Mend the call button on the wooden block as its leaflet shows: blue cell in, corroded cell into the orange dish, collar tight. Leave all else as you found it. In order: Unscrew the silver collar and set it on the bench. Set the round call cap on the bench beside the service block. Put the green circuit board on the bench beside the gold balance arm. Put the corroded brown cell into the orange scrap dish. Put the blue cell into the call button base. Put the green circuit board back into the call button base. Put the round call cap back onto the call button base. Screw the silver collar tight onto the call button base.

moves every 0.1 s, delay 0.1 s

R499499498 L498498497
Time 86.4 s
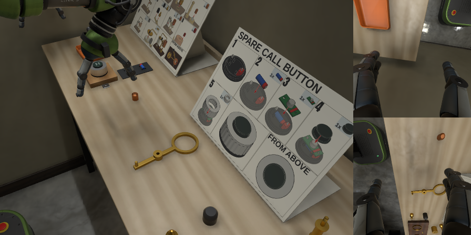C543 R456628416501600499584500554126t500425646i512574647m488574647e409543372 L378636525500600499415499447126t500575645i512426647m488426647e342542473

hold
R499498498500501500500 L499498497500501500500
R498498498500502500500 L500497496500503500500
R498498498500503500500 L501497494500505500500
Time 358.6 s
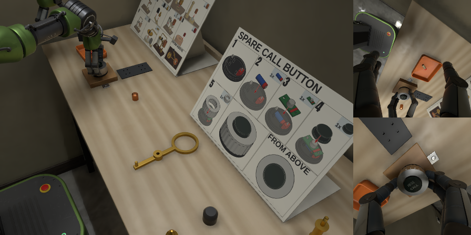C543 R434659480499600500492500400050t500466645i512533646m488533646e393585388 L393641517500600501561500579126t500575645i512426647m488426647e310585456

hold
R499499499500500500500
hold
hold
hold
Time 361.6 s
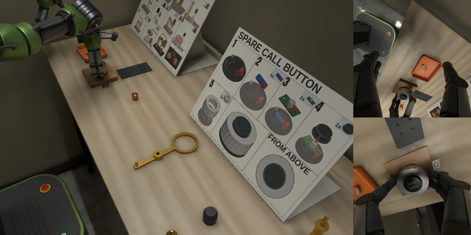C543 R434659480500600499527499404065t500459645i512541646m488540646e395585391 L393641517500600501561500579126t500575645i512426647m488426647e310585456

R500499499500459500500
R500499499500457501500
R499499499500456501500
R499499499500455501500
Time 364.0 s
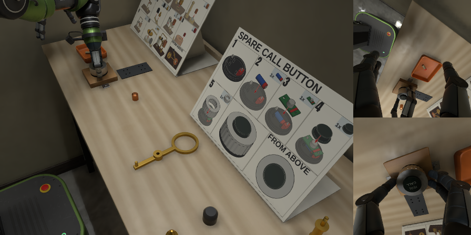C543 R434659480500600501467500594065t500459645i512541646m488540646e402572421 L393641517500600501561500579126t500575645i512426647m488426647e310585456

R500500499501455499500
R499500499501455499500
R500499499500455499500
R500499499500454499500
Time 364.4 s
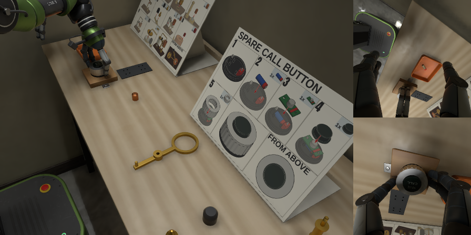C543 R434659480500600501423499563065t500459645i512541646m488540646e397577413 L393641517500600501561500579126t500575645i512426647m488426647e310585456

R500499499500455500500
R500499499500455500500
R500499499501456500500
R499499499501458499500
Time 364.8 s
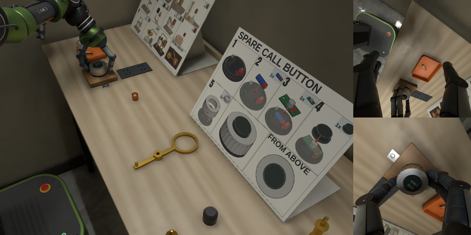C543 R434659480499600500401499514065t500459645i512541646m488540646e393582403 L393641517500600501561500579126t500575645i512426647m488426647e310585456

R499499499501460499500
R499499499501462499500
R499499499501466500500
R500500499501470500500
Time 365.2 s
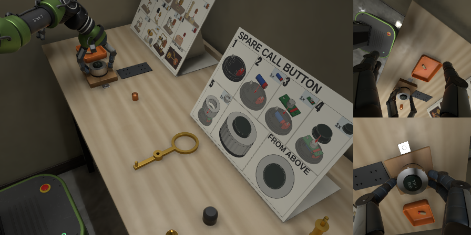C543 R434659480500600500406500465065t500459645i512541646m488540646e391584394 L393641517500600501561500579126t500575645i512426647m488426647e310585456

R500500499500474500500
R500500499500479500500
R499499500501484500500
R499500499501489500500
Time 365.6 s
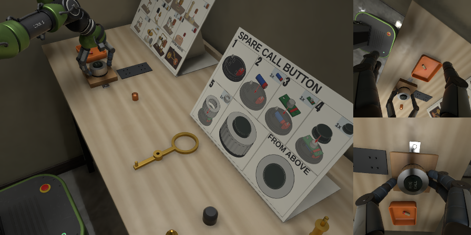C543 R434659480499600500423500436065t500459645i512541646m488540646e391585390 L393641517500600501561500579126t500575645i512426647m488426647e310585456

R499500499500493500500
R499499499500497500500
hold
hold
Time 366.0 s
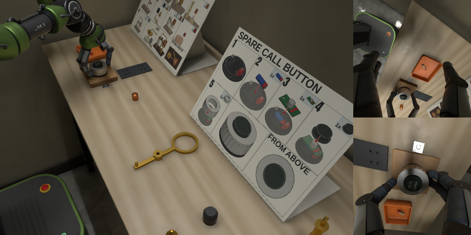C543 R434659480499600500430500428065t500459645i512541646m488540646e391585389 L393641517500600501561500579126t500575645i512426647m488426647e310585456

Rt500501500i500499500m500499500
Rt500510500i500491500m500491500
Rt500504500i500497500m500497500
Rt500511499i500492499m500492499
Rt500499500i500500501m500495500
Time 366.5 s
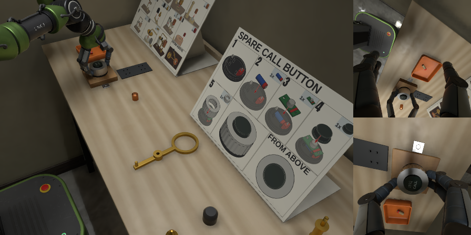C543 R434659480499600500430500428055t500464645i512536646m488536647e391585389 L393641517500600501561500579126t500575645i512426647m488426647e310585456

Rt500500501i500499500m500499500
Rt500509499i500492499m500494499
Rt500519496i500485498m500487498
Rt500524493i500482496m500482496
hold
Rt500524493i500481496m500482496
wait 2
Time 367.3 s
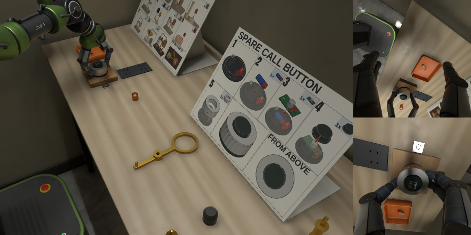C543 R434659480499600500430500429051t500466645i512535646m488534646e391585389 L393641517500600501561500579126t500575645i512426647m488426647e310585456

R500499499500502500500
R500499499500506500500
R500499499500511500500
R500499499501516499500
R500499498501522499500
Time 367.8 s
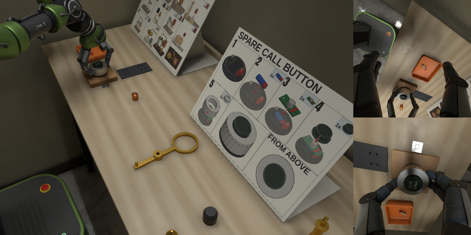C543 R434659480499600500426499433050t500467645i512535646m488534646e391585390 L393641517500600501561500579126t500575645i512426647m488426647e310585456

R500499498500527500500
R500499498500531500500
R499499498500534500500
R499499498500536499500
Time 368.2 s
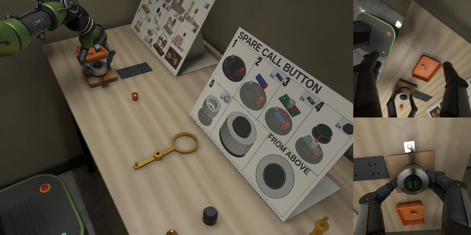C543 R434659480499600501407499462050t500467645i512534646m488534646e391584394 L393641517500600501561500579126t500575645i512426647m488426647e310585456

R499499498500536499500
R499499498500536500500
R499499498500536500500
R499499498499537500500
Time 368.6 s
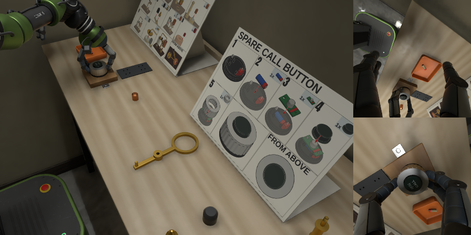C543 R434659480500600501400500499050t500466645i512534646m488533646e392583400 L393641517500600501561500579126t500575645i512426647m488426647e310585456

R499499499499537500500
R499499498499536500500
R498499498500536500500
R498499498500536500500
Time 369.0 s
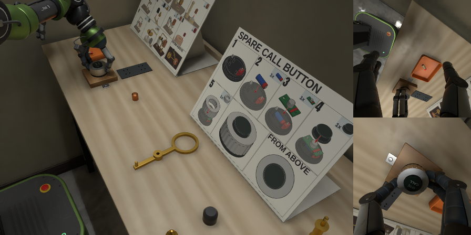C543 R434659480500600501412500547050t500466645i512534646m488533646e395579410 L393641517500600501561500579126t500575645i512426647m488426647e310585456

R498499499500537500500
R498499499499537501500
R498499499499536501500
R498499499500536501500
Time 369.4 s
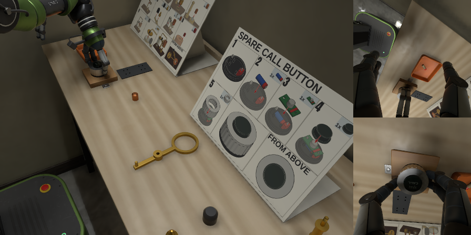C543 R434659480501600501436500577050t500466645i512534646m488533646e398576415 L394641517500600501561500579126t500575645i512426647m488426647e310585456

R497499499500536500500
R497499499500536500500
R498499499500536501500
R498499500500537501500
